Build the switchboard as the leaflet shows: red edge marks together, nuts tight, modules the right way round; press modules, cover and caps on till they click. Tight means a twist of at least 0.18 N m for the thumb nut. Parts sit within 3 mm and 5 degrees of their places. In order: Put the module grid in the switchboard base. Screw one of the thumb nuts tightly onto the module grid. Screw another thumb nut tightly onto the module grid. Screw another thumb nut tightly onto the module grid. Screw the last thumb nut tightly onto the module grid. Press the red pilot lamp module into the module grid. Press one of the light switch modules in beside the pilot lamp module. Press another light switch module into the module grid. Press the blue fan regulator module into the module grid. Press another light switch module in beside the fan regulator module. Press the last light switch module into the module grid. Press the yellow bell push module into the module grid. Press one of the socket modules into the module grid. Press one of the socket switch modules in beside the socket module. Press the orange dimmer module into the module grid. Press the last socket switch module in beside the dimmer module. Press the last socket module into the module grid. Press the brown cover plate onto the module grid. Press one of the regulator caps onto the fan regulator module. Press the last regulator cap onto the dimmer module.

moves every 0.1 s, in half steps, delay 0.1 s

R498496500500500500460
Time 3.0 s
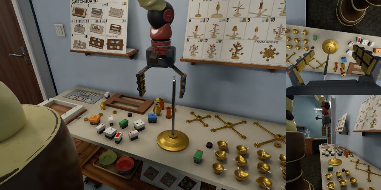C527 R513581407500600500404500528132e453433372

R491498504500502500460
R483500513500506498460
R467506530500512498500
R451510549501518496500
R435514566501524496460
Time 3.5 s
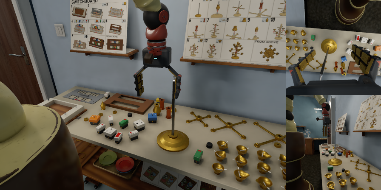C527 R509582412501600500406501534123e452433373

R423518574501528494460
R418520579503532495460
R418520581503532495460
R417520583503532495460
R417524585505532495460
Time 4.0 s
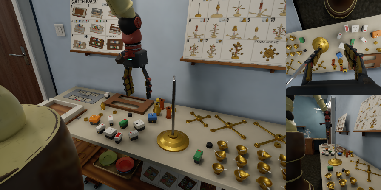C527 R490588431507600499419506558078e443434384

R417524583505532495460
R416520581505532495460
R421516576505530497467
R430514569507526497500
R448512553504520499500
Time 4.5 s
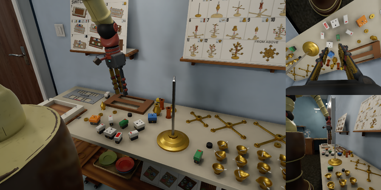C527 R467594454512599500440508580028e432440399

R466508536504514499500
R482504519
hold
hold
hold
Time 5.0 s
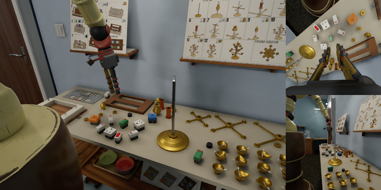C527 R462596459513599500445507583022e429441402

hold
R500496498
R500494498
hold
hold
R501496496
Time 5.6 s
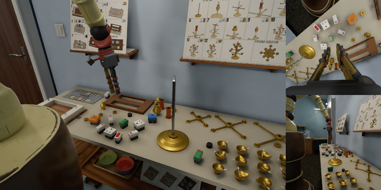C527 R462595459512599501445506583022e429441402

hold
B501501500
B506507500
B515518500
B522527500
B525530500
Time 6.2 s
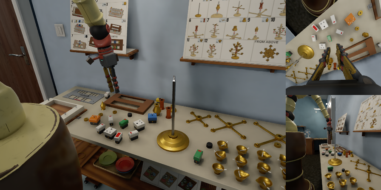C527 R458595465512599501445506583022e425441409

B522526500
B514516500
hold
hold
hold
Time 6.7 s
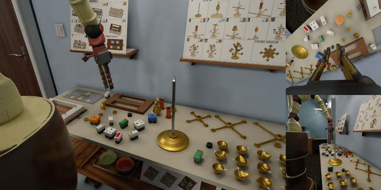C527 R452595474513599500445507583022e420441416

hold
hold
R497500505
hold
hold
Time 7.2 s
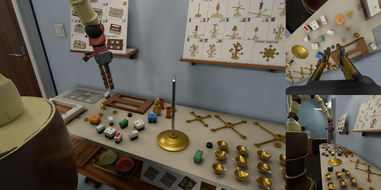C527 R453595474512599500445507583022e420441417

hold
hold
R493500507500504500500
R482504519500508498500
R464510537503514496500
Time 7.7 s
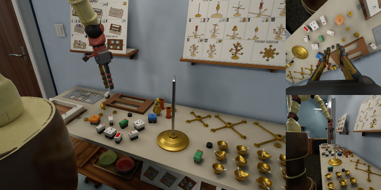C527 R451596475513599500447507585022e419442418

R448516553503520496500
R435522566505526495500
R429526575505530495500
R422528582507530495500
R421526588507530495500
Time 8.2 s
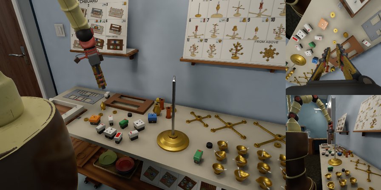C527 R437601491517599500466506594022e412448427

R421528584507532495500
R422528582509532496500
R422528580509530496500
R422524582509530496500
R422524582509530496500
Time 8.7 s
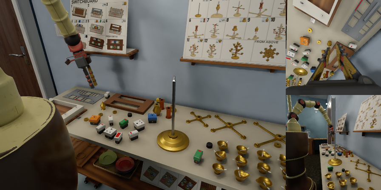C527 R414610515522597500496501600022e396465443

R422524582511532496500
R424526580511532496500
R428524583511530494500
R428526583511530494500
R428526581511530496500
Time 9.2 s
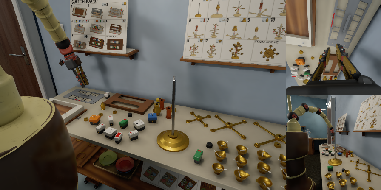C527 R393617537528596500524493597022e383483455

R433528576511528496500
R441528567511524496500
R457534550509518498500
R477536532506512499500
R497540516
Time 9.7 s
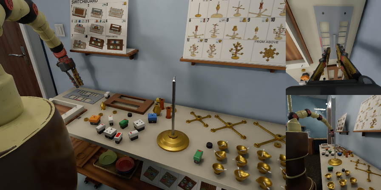C527 R380626552530595500542486590022e375502462

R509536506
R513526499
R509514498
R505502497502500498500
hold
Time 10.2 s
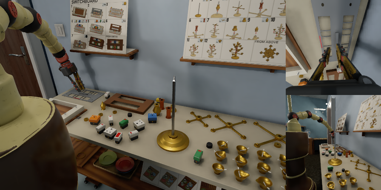C527 R381634554531595501543485589022e375512464

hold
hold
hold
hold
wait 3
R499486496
